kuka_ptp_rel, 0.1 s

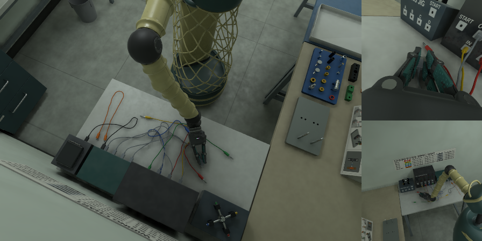R joints 97 36 21 96 -15 59 154, 859 -397 30, 93 -11 -36, -12 -99 0, 15. Torso joints 831. Base. Camera 983 -580 1175, -30 13 -95, 34 94 2

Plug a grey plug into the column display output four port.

PTP_REL {A1 0.93, A2 0.32, A3 -0.15, A4 0.80, A5 0.23, A6 -0.08, A7 -0.44}
GRIP(7.3)
